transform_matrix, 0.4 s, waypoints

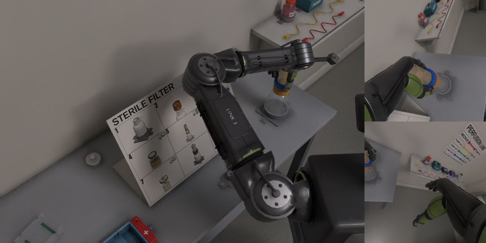R 520 -245 1111, 0 1 -100, 97 25 0, 96, tips 15 -12 123, 21 106 124, 4 106 125, -13 107 122, -28 104 102. L 530 51 954, 0 0 -100, -100 4 0, 53, tips 17 -16 124, 21 -85 126, 4 -84 125, -13 -78 121, -28 -79 110. Base. Camera -332 417 1792, 64 -2 -76, -4 -100 0
right matrix: -0.251 0.968 -0.002 0.520 0.968 0.251 0.006 -0.245 0.006 -0.001 -1.000 1.111; gripper: 0.096; thumb: 0.015 -0.012 0.123; index: 0.021 0.106 0.124; middle: 0.004 0.106 0.125; ring: -0.013 0.107 0.122; little: -0.028 0.104 0.102
left matrix: -0.042 -0.999 0.004 0.530 -0.999 0.042 0.002 0.051 -0.002 -0.004 -1.000 0.954; gripper: 0.053; thumb: 0.017 -0.016 0.124; index: 0.021 -0.085 0.126; middle: 0.004 -0.084 0.125; ring: -0.013 -0.078 0.121; little: -0.028 -0.079 0.110
base: 0.000 0.000 0.000

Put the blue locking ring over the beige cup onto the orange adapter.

right matrix: -0.241 0.970 -0.006 0.520 0.970 0.241 0.006 -0.245 0.007 -0.004 -1.000 1.111
left matrix: -0.690 -0.724 0.003 0.531 -0.724 0.690 -0.001 0.055 -0.002 -0.003 -1.000 0.955; gripper: 0.038; thumb: 0.016 -0.037 0.120; index: 0.020 -0.069 0.124; middle: 0.005 -0.076 0.123; little: -0.028 -0.080 0.109
